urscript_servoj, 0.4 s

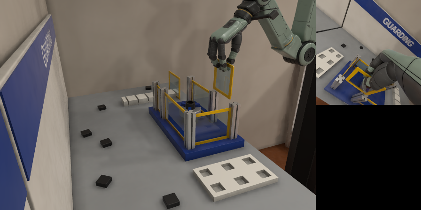R joints -10 -3 141 -1 -100 1, 473 82 290, 2 0 -100, 99 14 2, 0, tips 20 45 149, 28 63 150, 5 63 149, -16 61 145. Torso joints 834. Base. Camera 900 873 532, -20 -89 -41, -97 23 -4
servoj([-0.1681, -0.0511, 2.4586, -0.0207, -1.7447, 0.0129])
rq_move(255)
set_thumb([0.020, 0.045, 0.149])
set_index([0.028, 0.063, 0.150])
set_middle([0.005, 0.063, 0.149])
set_ring([-0.016, 0.061, 0.145])
set_torso([0.834])
set_base([0.000, 0.000, 0.0000])

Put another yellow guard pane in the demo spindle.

servoj([-0.1823, -0.0588, 2.4565, -0.0235, -1.7356, 0.0260])
set_thumb([0.021, 0.058, 0.145])
set_index([0.027, 0.054, 0.147])
set_middle([0.005, 0.061, 0.148])
set_ring([-0.016, 0.058, 0.144])
set_base([0.000, 0.000, -0.0001])
